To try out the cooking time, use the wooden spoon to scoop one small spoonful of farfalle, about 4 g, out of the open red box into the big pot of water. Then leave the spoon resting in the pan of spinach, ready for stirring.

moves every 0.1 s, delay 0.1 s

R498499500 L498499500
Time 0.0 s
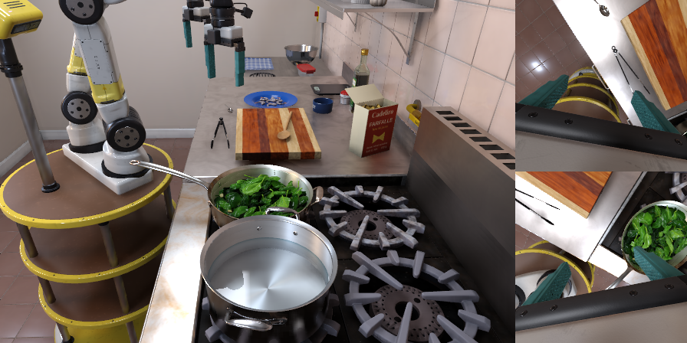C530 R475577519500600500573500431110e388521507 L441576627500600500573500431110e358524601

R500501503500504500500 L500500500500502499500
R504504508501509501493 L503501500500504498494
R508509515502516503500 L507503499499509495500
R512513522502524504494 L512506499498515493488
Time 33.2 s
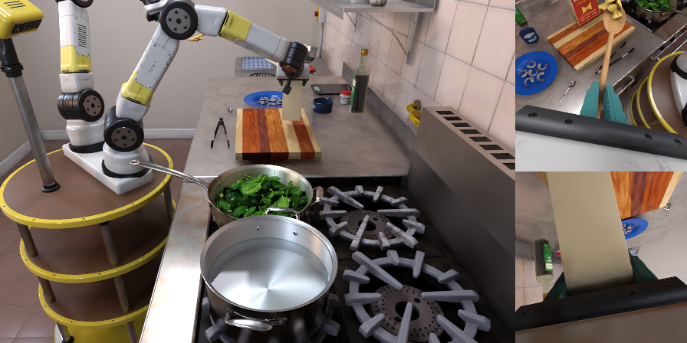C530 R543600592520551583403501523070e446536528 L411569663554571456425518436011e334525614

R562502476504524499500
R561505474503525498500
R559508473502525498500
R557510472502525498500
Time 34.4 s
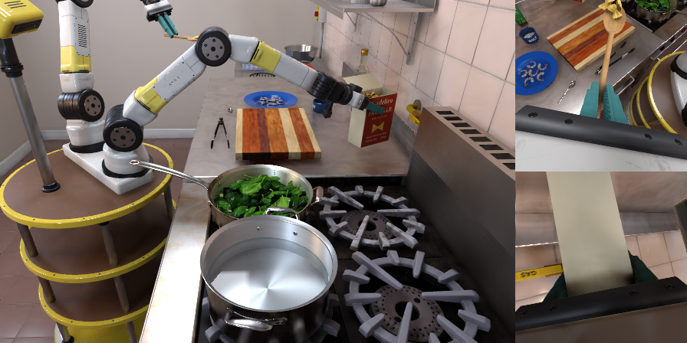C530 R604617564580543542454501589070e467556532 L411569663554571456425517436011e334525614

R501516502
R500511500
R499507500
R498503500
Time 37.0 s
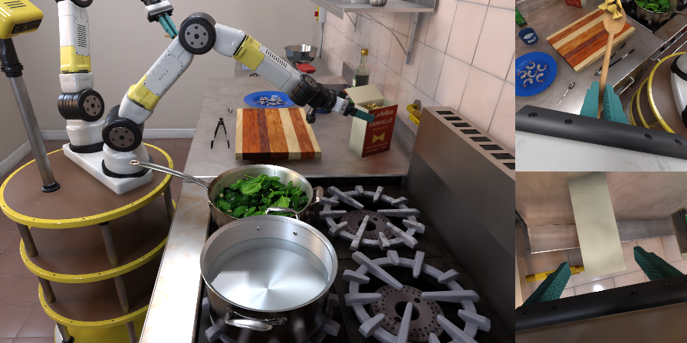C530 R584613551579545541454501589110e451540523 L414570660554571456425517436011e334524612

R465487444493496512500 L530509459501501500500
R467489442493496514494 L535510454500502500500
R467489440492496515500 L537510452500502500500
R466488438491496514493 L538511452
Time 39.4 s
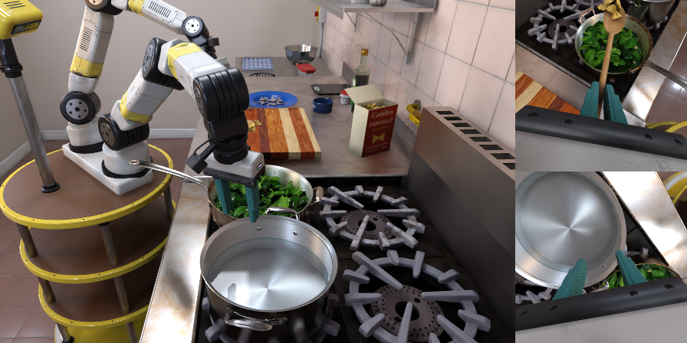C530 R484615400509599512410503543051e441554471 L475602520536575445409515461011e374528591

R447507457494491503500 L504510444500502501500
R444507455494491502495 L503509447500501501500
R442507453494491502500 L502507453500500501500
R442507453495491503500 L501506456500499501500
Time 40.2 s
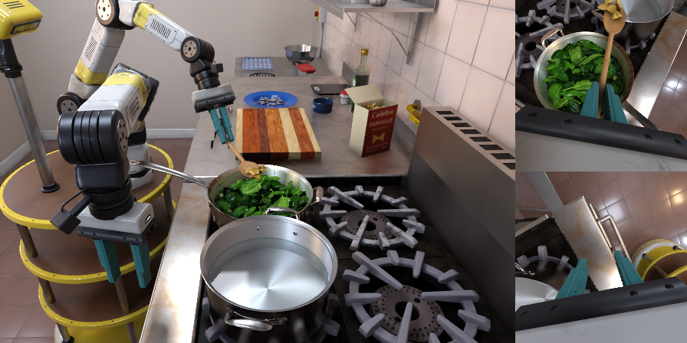C530 R437622362500600498401501517046e423567449 L478610474531579446408510461011e389537563

R485501489 L502507453500498501500
L502507454500499501500
R499499501500500500495 L501506457500499501500
L501505463500498501500
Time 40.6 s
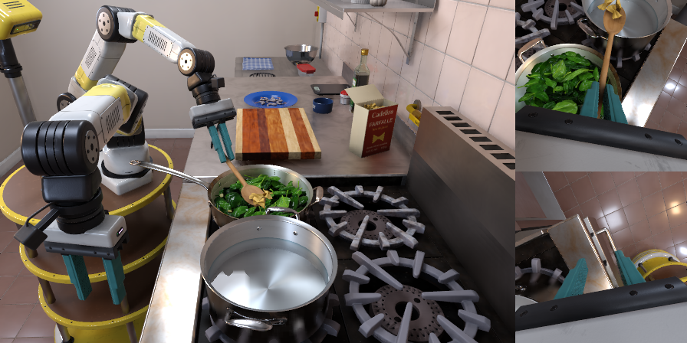C530 R434622359500600497401500515049e421568447 L479614454530580448409508460011e393546547

L500503473
R498500501 L500502484
L500500493500500500500
L499499498
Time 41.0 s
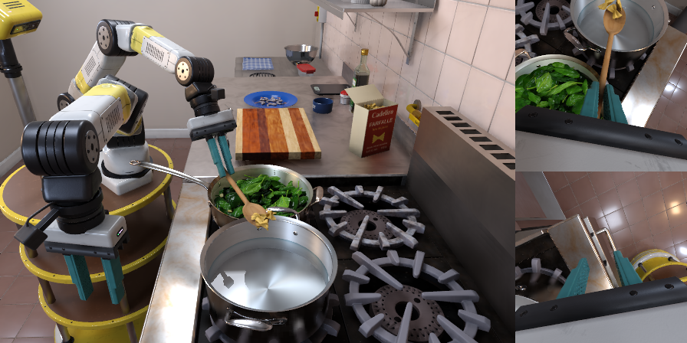C530 R433622359500600497401500515044e421568447 L480615445530580449409507458011e395551540

hold
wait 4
L499499501
R499499502 L499499502
R499499503 L499499502
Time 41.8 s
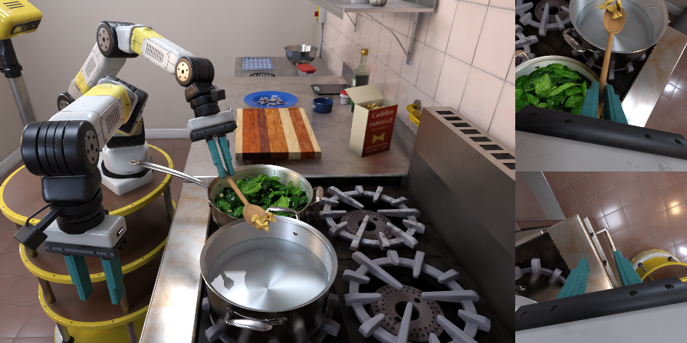C530 R433622359500600497401500515044e421568447 L480615445530581449409507458011e395551540

R499499502
L499499501
hold
L499499501499500500500
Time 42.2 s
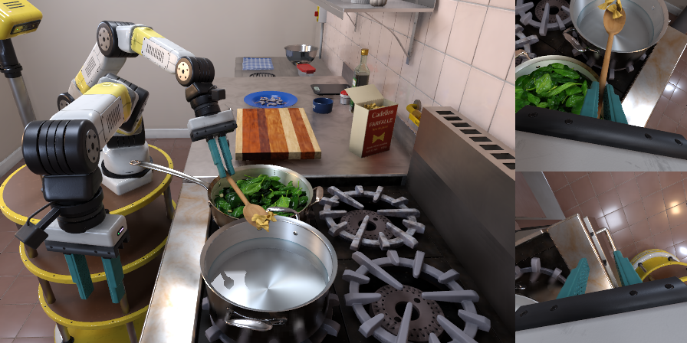C530 R434622359500600497401500515044e421568447 L480615445530581449409507458011e395551540

L498499499498499503500
L496499497497497508500
L494500494494495516500
L492500491490493523500
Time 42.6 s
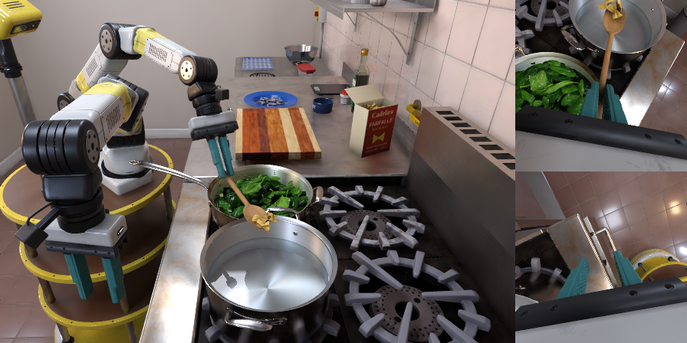C530 R433622359500600497401500515044e421568447 L478615443519581445412489453011e398554540

L492500489489492526500
L492499489489492526500
L490498488488491527500
L491498489487490529500
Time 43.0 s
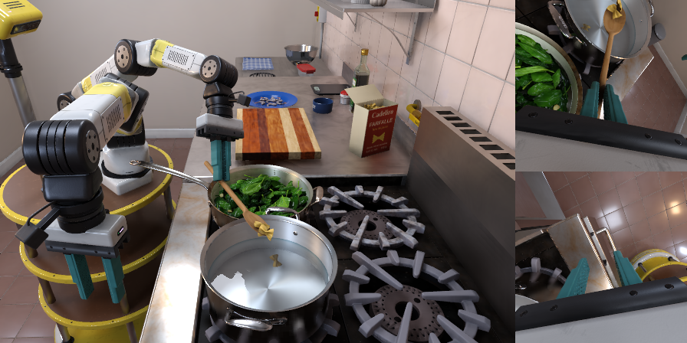C530 R434622359500600497401500515044e421568447 L475615438495574433433448448011e408567538

L492498489486491528500
L494498491486491525500
L494497492486491524500
L495497492485491524500
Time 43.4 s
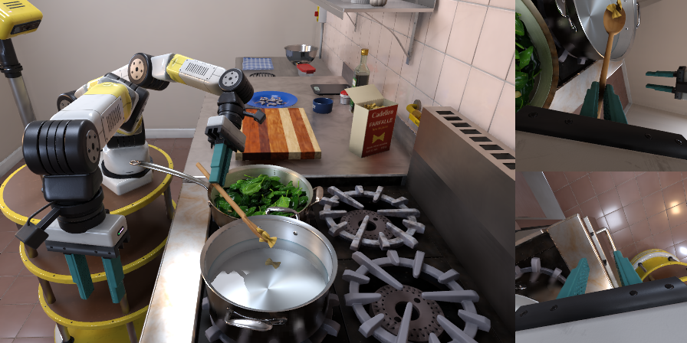C530 R434622359500600497401500515044e421568447 L473614434480554418466418454011e415576542

L495497492485490524500
L496497492485490523500
L497497494489493517500
L497498497493496511500
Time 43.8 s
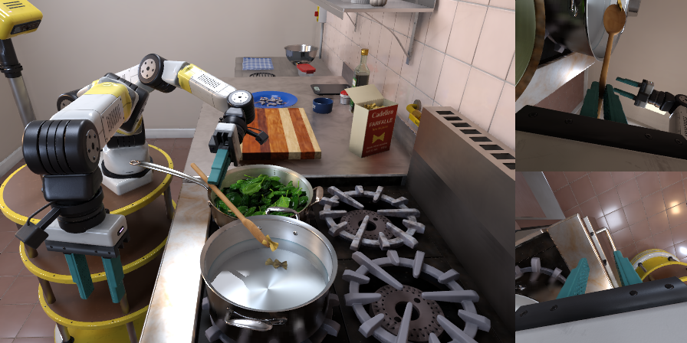C530 R434622359500600497401500515044e421568447 L472613431478533408496406467011e420580550

L497499499497498505500
L498499500499499501500
hold
hold
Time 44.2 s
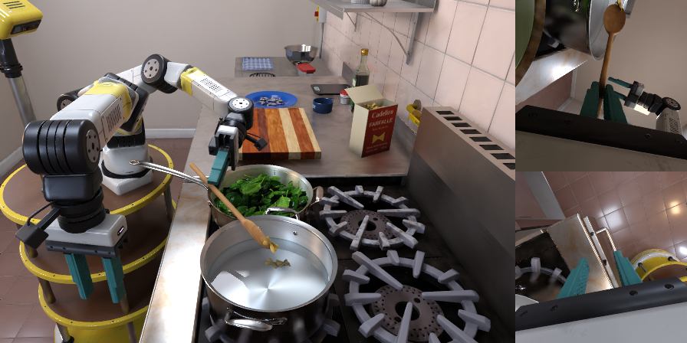C530 R434622359500600497401500515044e421568447 L472613430478529407501405470011e420580551

hold
hold
hold
L498500500
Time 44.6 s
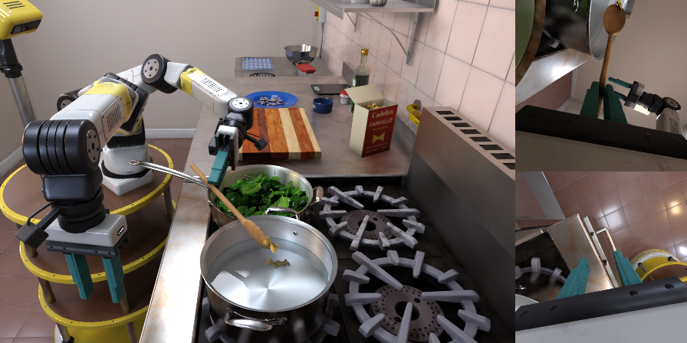C530 R434622359500600497401500515044e421568447 L472613430478529407501405470011e420580551

hold
hold
hold
hold
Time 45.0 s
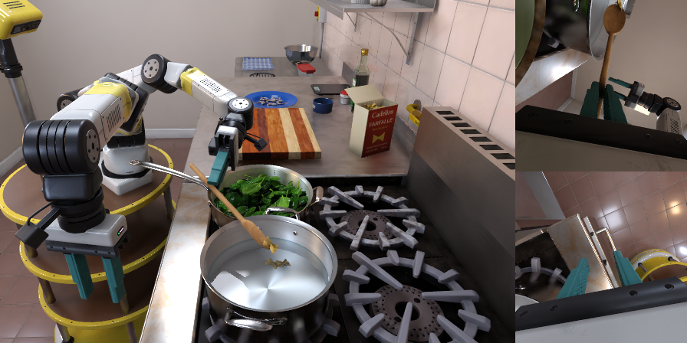C530 R434622359500600497401500515044e421568447 L472613430478529407501405470011e420580551

R503498503500498500500 L497498502
R509496507500496500503 L495498504e498495500
R520493514500492500500 L494497507
R529490519501488500506 L491497508
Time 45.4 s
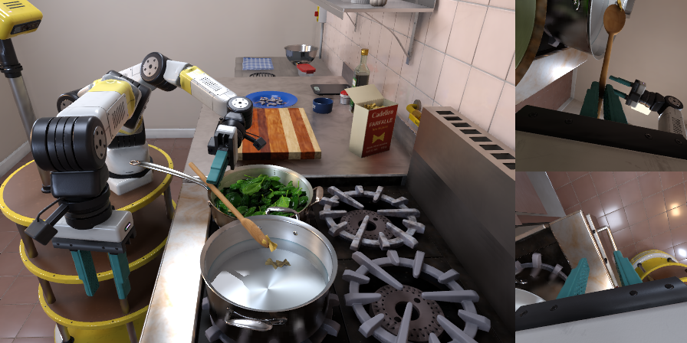C530 R438621362500600497400500508044e424565450 L471613432479529407501405470011e419577552

R536488523501486500500 L490496511
R539487525501484500503 L488495511
R542487528502483500500 L490495512
R543488529501483499500 L490496511
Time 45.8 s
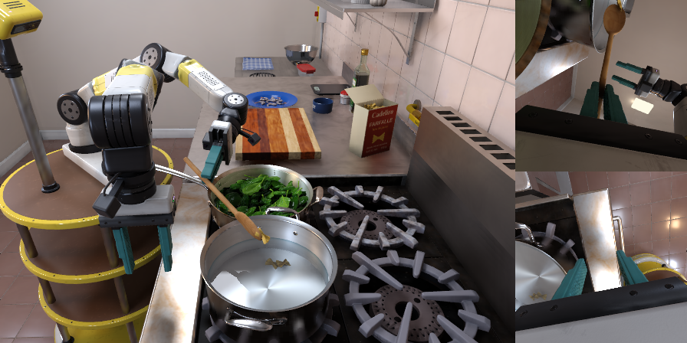C530 R456615373500600499401500485053e431561457 L467611437479529407501405470011e418571559

R542490528501485498500e519494517 L490496510
R539492528501486496500 L490496509
R538497528500486494500 L493497507
R539498529499487493504 L494498504
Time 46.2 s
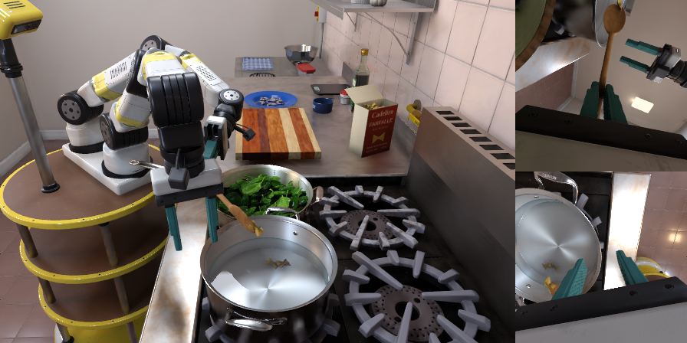C530 R477612386507600500408506461053e437556466 L464610441479529407501405470011e417567563

R538499529500488493500
R535500527500489493500
R532500525500490493500 L499499500
R528499522500491494504
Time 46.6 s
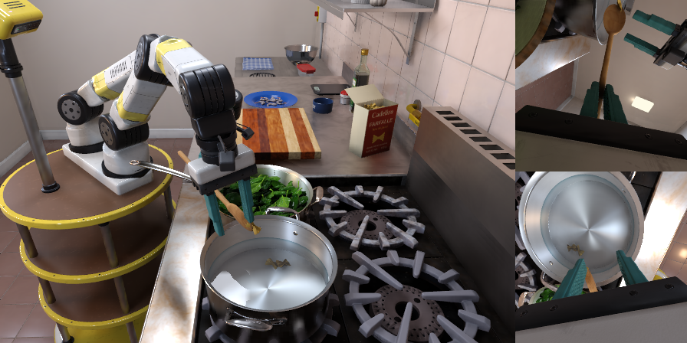C530 R491613397516599501416514448057e439550474 L463610441478529407501405470011e417567564

R519499516500493496497
R510499509500496497500
R504499504
R500499501500500500507
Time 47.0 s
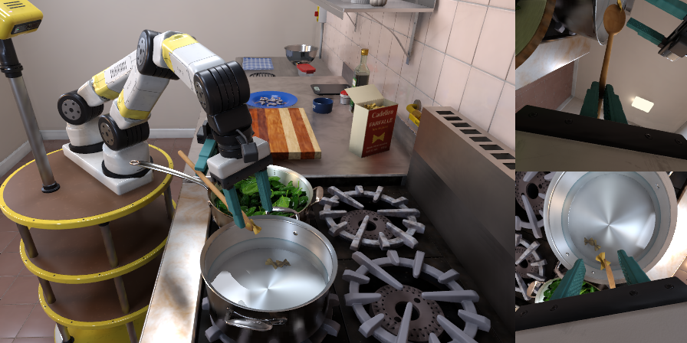C530 R497612401520598502420517442054e440549477 L463610441479529407501405470011e417567564

hold
hold
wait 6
R498499499
hold
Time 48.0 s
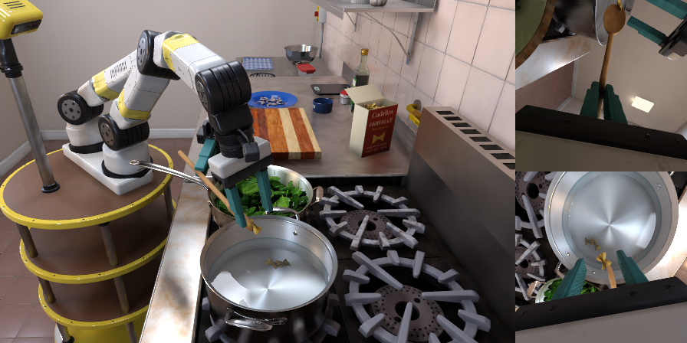C530 R497612401519598502420517442054e440549476 L464610441479529407501405470011e417567564

R498499500
hold
R498500501500499499500
R499502501499497500500
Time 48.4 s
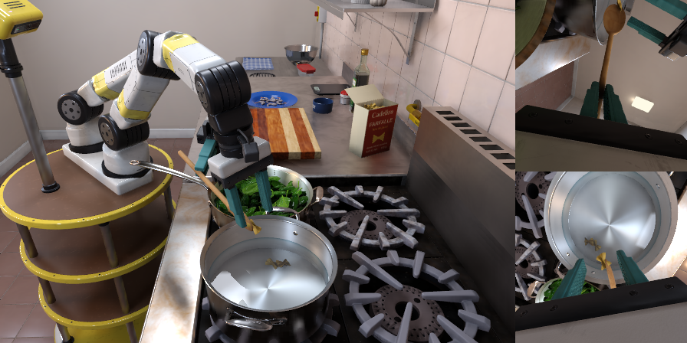C530 R497613401520598502421517441054e440549476 L464610441479529407501405470011e417567564

R500505501499493501497
R501510502498488501508
R501514502498485501500
R502515502498485501500
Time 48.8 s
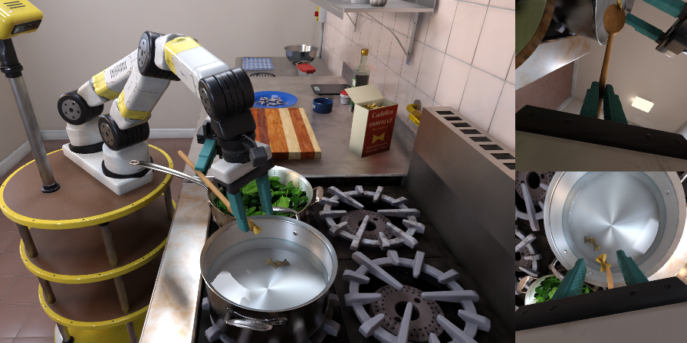C530 R498617402518598503431514429054e441550476 L464610441479529407501405470011e417567564

R502516502498488501500
R501514502499493501497
R500512501
R500512500
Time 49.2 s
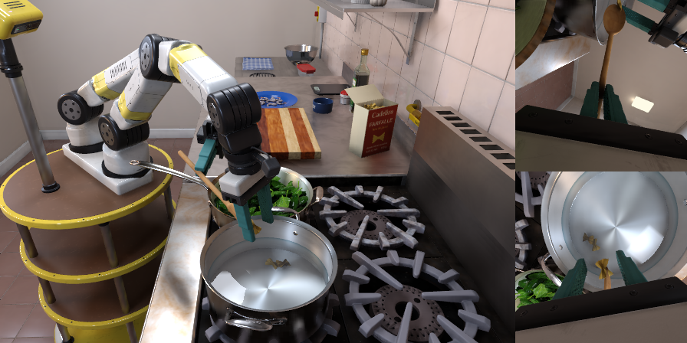C530 R499624402516599503439512421052e442551476 L464610441479529407501405470011e417567564

R500511500499500499508
R500507500499500499497
R499504501500500500500
R499502501
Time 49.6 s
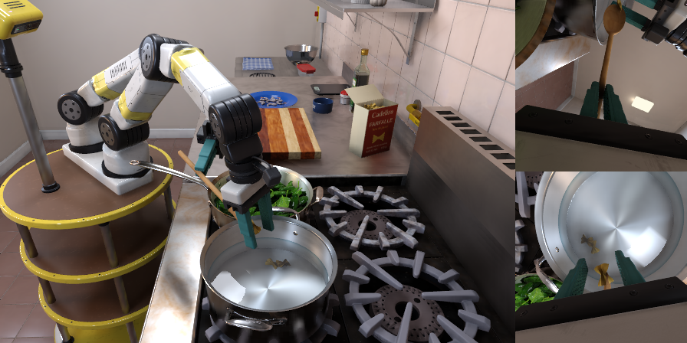C530 R500628403516599503440512421050e443551476 L464610441479529407501405470011e417567564

hold
hold
R498499500500500500497
hold
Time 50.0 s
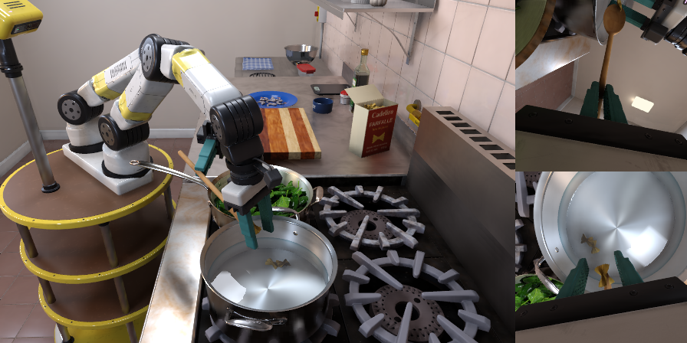C530 R500628403516599503440512421043e443552476 L464610441479529407501405470011e417567564

R499499500500500500497
hold
R498499500500500499497
R498499500
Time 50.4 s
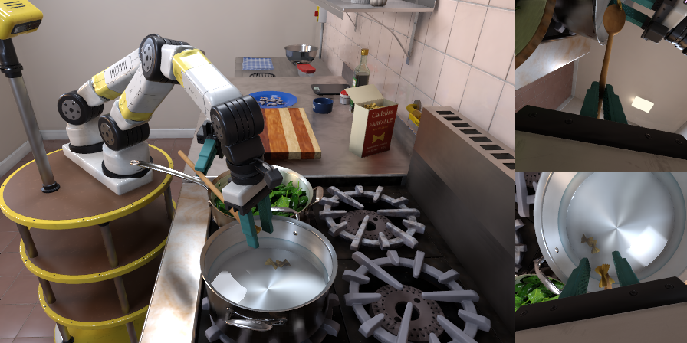C530 R500628403516599503440512421037e443552476 L464610441479529407501405470011e417567564

R498499500500500500497
hold
R499499500500500500497
hold
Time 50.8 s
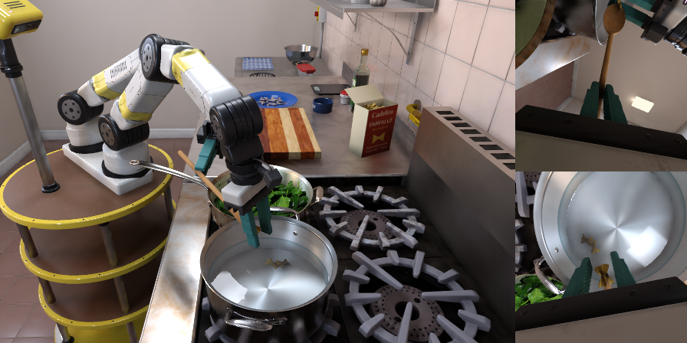C530 R500628403516599503440512421031e443552476 L464610441479529407501405470011e417567564

R498499500500500500497
hold
R498499500500500500497
hold
